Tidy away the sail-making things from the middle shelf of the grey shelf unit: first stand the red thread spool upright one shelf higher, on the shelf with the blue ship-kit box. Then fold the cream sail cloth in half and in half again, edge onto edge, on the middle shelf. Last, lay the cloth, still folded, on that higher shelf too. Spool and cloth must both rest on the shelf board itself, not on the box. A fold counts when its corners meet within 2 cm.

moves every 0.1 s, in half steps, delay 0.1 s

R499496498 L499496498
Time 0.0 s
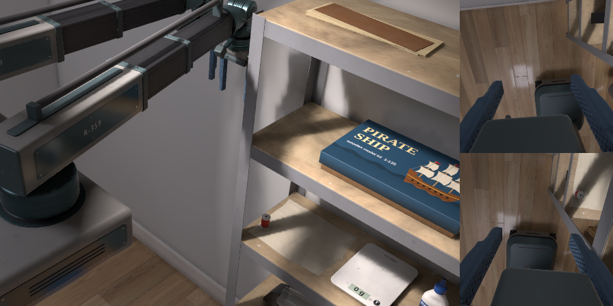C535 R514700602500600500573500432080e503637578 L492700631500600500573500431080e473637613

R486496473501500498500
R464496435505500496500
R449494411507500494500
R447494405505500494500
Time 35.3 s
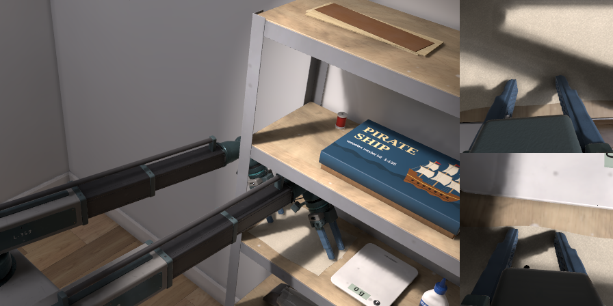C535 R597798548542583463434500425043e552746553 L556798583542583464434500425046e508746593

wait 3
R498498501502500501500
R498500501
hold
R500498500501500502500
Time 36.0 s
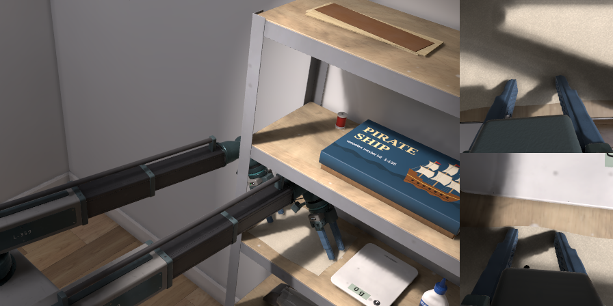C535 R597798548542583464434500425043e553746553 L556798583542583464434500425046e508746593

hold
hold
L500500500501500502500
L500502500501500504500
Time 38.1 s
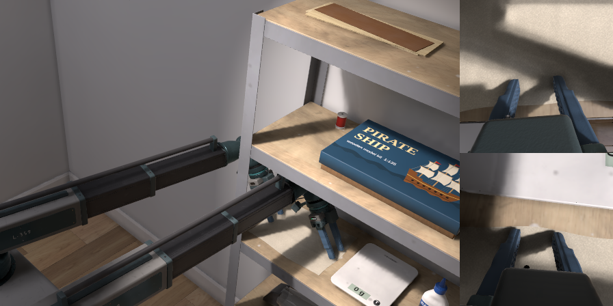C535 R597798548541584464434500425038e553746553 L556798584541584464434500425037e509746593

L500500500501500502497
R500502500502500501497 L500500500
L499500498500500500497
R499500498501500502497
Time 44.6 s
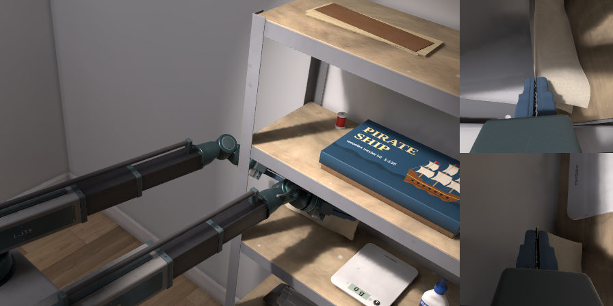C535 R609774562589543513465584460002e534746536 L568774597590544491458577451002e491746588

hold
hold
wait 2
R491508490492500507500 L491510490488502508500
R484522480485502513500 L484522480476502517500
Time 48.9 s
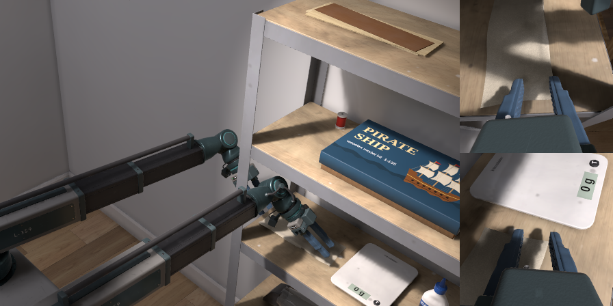C535 R588787540571565475460510409030e526746537 L547788580556567451434500425030e491746595

R472484504489466497500 L480488518497496497500
R468488505497464497500 L479490521497494497500
R469490507499462496500 L479492521499494498500
R469490507499462496500 L479492521499494498500
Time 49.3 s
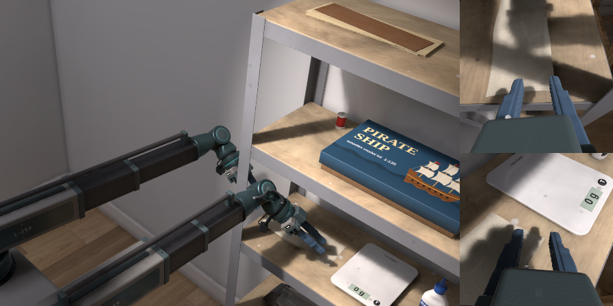C535 R583785541578561486482500402030e517746531 L543786584559564451436500423030e486746599

R467490508501462496500 L479492521498494499500
R467492508501462498500 L477492521498492499500
R467492508501462498500 L477492521499492498500
R465492508501462498509 L476492524499494498509
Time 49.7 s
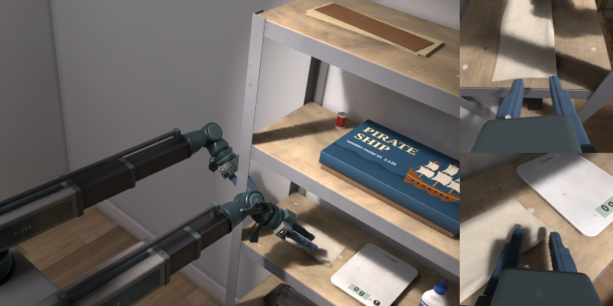C535 R576783543580559509511500401030e509746519 L539785589562562453440500420030e480746602

R463494509501462498500 L473494529499494498500
R459496510500462500522 L468494534499492498523
R457496510500460500500 L465494537499492498500
R455496511500460500522 L464496540500490500532
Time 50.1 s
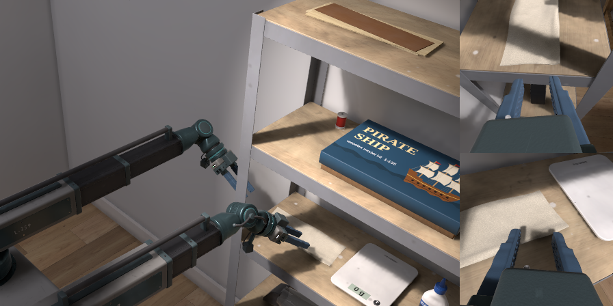C535 R569783545575558531538500408044e503746508 L533785595566561456444500417034e473746605

R455496511500462500500 L465496537500490500500
R455496511500462500514 L464496540500492500517
R455496509500460500500 L464496540499492498500
R463498509500468500500 L472496531499492498500
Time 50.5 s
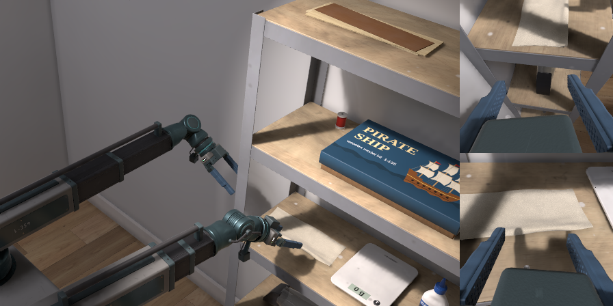C535 R559782548563558551563500422080e500746499 L526784604569561460450500413080e465746610

L485496513
R496496501
hold
hold
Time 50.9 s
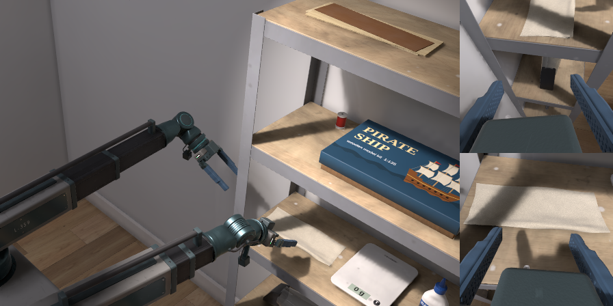C535 R555782549556558559573500432080e500746496 L522784608570560463453500412080e461746613

hold
hold
L499496498
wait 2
R525514528492498507500
R554532557486498515500 L498496499
R569538571482500518500
R561536565482500516500
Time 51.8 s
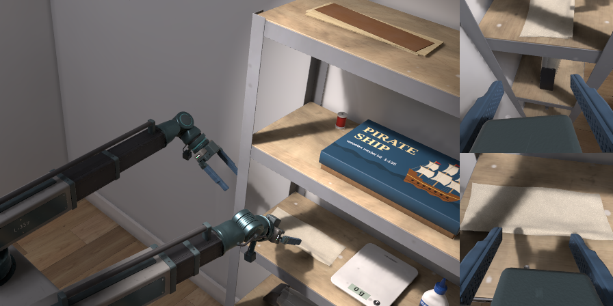C535 R561786555552564557574500432080e508746503 L522784608570560463453500412080e461746613

R541534546482498516500
R522534525480500518500
R509532510480500518500
R506528505482500516500 L499496498
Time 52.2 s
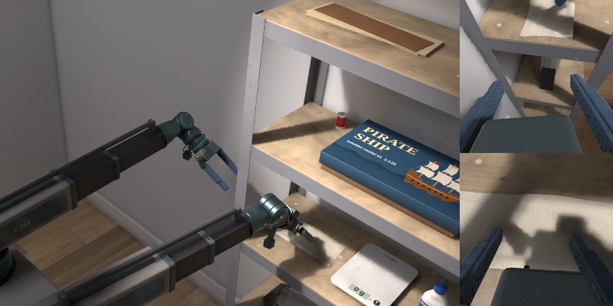C535 R571794566543577547574500432080e524746519 L522784608570560463453500412080e461746613

R502514501488500510500
hold
hold
R499500498500500500500
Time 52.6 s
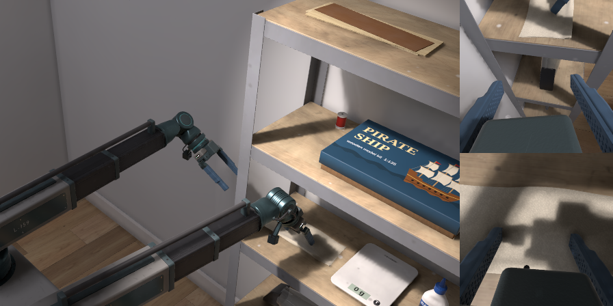C535 R571798567537583541574500432080e529746524 L522784608571560463453500412080e461746612

R499498498500500500497
hold
hold
R498498501498500501508
hold
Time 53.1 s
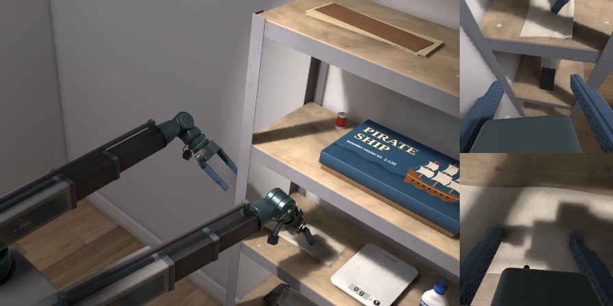C535 R571798567538583541574500432080e529746524 L522784608571560463453500412080e461746613

R499498498500500500497
hold
hold
R499498498498500501496
R499498498498500501508
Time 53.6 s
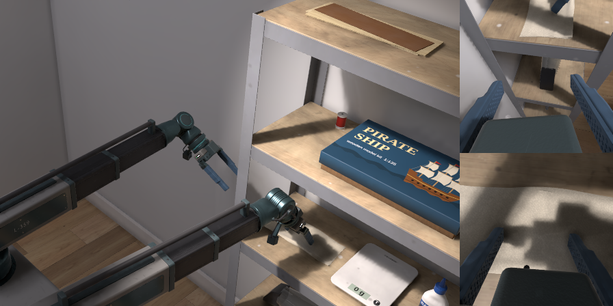C535 R571798567538583541574500432078e529746524 L522784608571560463453500412080e461746613

R499498498498500501497
hold
hold
hold
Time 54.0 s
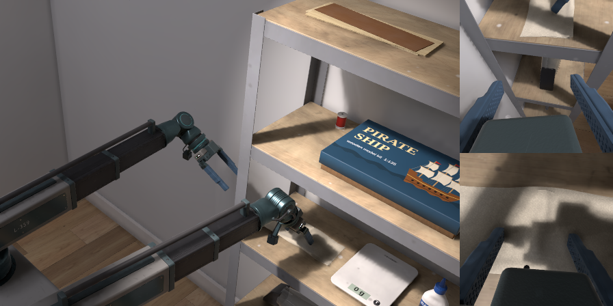C535 R571798567538583541574500432075e529746524 L522784608571560463453500412080e461746613

hold
R499498498500500500497
hold
R499498498498500501497
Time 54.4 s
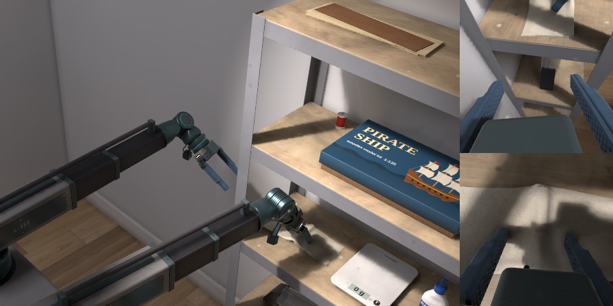C535 R571798567538583541574500432068e529746524 L522784608571560463453500412080e461746613

hold
R500498500500500500497
hold
R501498498498500501497
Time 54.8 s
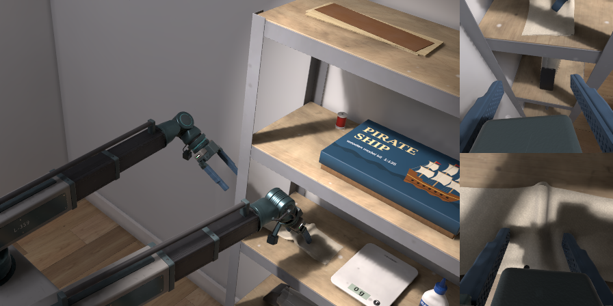C535 R571798567538583541574500432062e529746524 L522784608571560463453500412080e461746613

hold
R499498498500498500497
hold
R499498498498500501497
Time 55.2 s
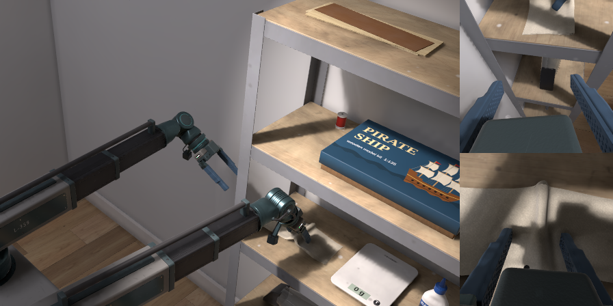C535 R571798567537583541574500433057e529746524 L522784608571560463453500412080e461746613

hold
R500498500500500500497
hold
R501498498500500500497
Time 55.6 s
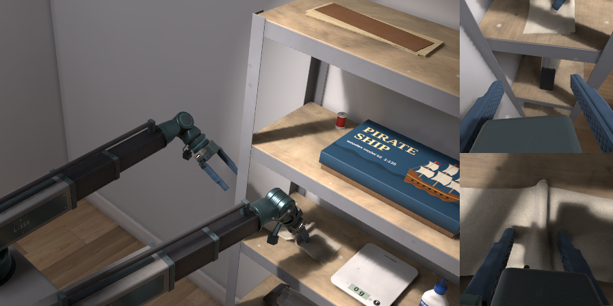C535 R571798567537583541574500433051e529746524 L522784608571560463453500412080e461746613

hold
R499498498498500501497
hold
R500498500500500500497
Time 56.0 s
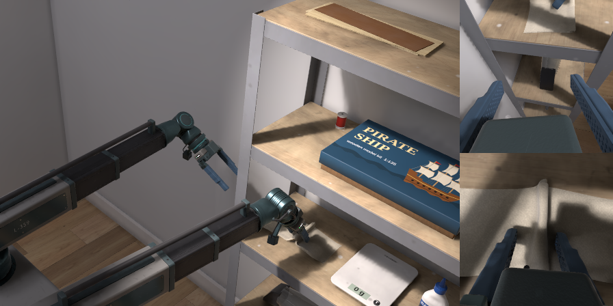C535 R571798567538583541574500433046e529746524 L522784608571560463453500412080e461746613

hold
R499498498500500500497
hold
R499498498498500501497
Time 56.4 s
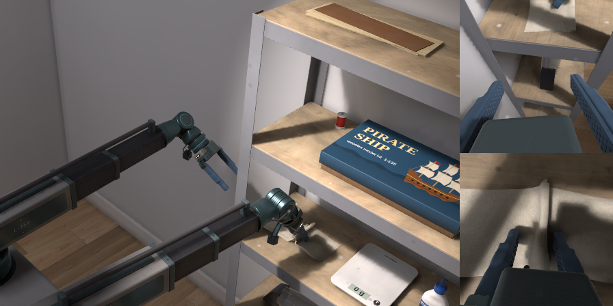C535 R571798567538583541574500432040e529746524 L522784608571560463453500412080e461746613

hold
R499498498500500500497
hold
R499498498498500501497
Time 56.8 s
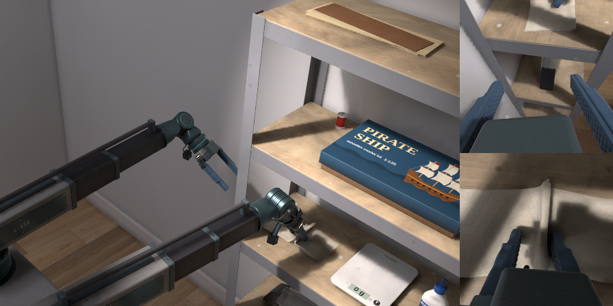C535 R571798567538583541574500432034e529746524 L522784608571560463453500412080e461746613

hold
R500498500500500500497
hold
R501498498500500500497
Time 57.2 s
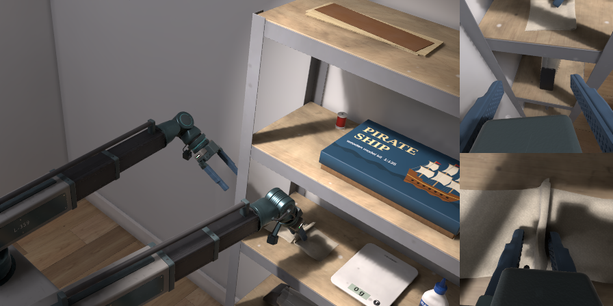C535 R571798567538583541574500432029e529746524 L522784608571560463453500412080e461746613

hold
R499498498498500501497
hold
R499498498500500500497
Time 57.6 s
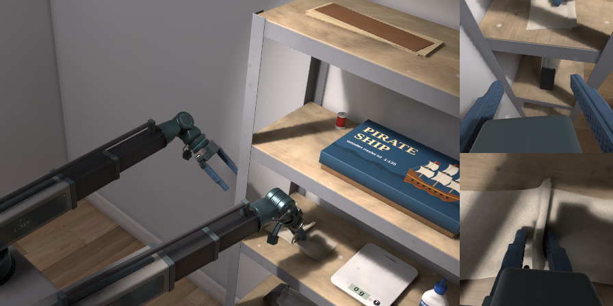C535 R571798567538583541574500432023e529746524 L522784608571560463453500412080e461746613

hold
R501498498500500500497
hold
R500498500498500501497
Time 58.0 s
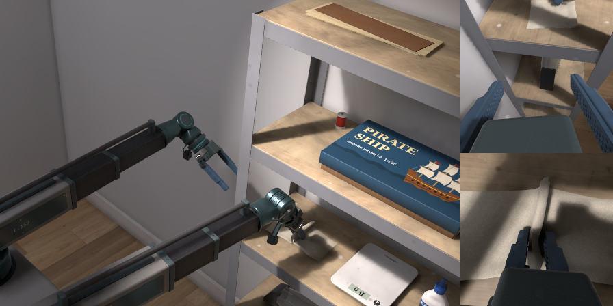C535 R571798567538583541574500432018e529746524 L522784608571560463453500412080e461746613

hold
R500498500500500500497
hold
R499498498500500500497
